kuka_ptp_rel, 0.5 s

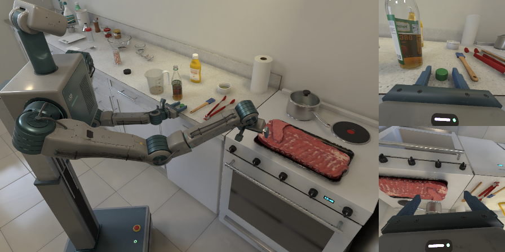R joints 59 -12 54 16 -89 -44, 833 -18 1111, 33 43 -84, -83 56 -4, 110. L joints -12 16 103 -66 -46 -97, 527 474 926, 74 66 -9, 67 -74 -1, 52. Torso joints 849. Camera 529 -861 1854, 2 77 -64, 100 -5 -3

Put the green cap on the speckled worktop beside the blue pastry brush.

R: PTP_REL {A1 0.02, A2 -0.01, A3 -0.07, A4 -0.01, A5 0.03, A6 0.00}
L: PTP_REL {A1 -5.09, A2 -3.69, A3 11.88, A4 1.75, A5 -3.04, A6 -8.48}
L: GRIP(92.5)
